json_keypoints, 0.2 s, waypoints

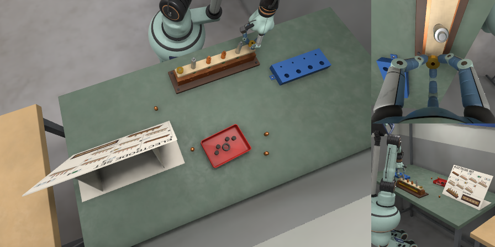R 207 285 105, 1 -1 -100, -99 17 -2, 24, tips 0 -20 146, 17 10 146, -17 10 146. Base. Camera 716 -91 760, -30 4 -95, 19 98 -2
{"arm": {"points": [205.4, 286.5, 224.7, 228.8, 281.6, 105.1, 185.5, 289.1, 104.4], "thumb": [0.0, -20.4, 146.0], "index": [17.2, 9.7, 146.2], "middle": [-17.1, 9.8, 146.0]}, "base": [0.0, 0.0, 0.000]}

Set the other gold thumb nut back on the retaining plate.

{"arm": {"points": [205.5, 286.8, 223.0, 221.9, 283.3, 103.3, 192.8, 288.3, 102.8], "thumb": [0.0, -10.6, 142.1], "index": [4.4, 2.6, 140.2], "middle": [-5.2, 3.3, 140.1]}, "base": [0.0, 0.1, 0.000]}
